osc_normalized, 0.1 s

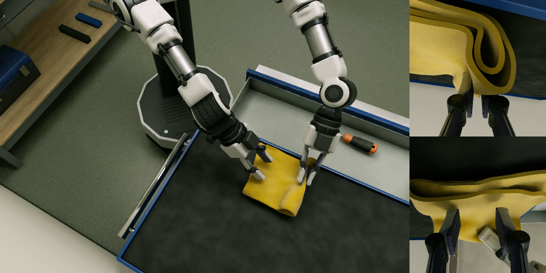R 809 78 1012, 44 47 -77, -73 68 0, 40. L 868 167 1012, 54 -46 -70, 57 81 -9, 8. Camera 1087 -117 1766, -47 9 -88, 28 96 -5

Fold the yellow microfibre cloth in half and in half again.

[0.002, 0.000, -0.016, 0.000, 0.000, 0.000, 0.16, 0.000, 0.000, 0.000, 0.000, 0.000, 0.000, 0.89]
